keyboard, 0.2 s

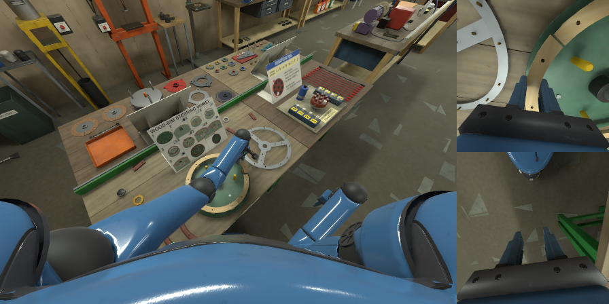R 437 746 177, 0 100 0, -65 0 76, 40. L 66 779 457, 0 100 0, -76 0 -65, 26. Base. Camera 848, 0 83 55, 100 0 0

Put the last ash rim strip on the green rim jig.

L> a2 f7 s5 x26
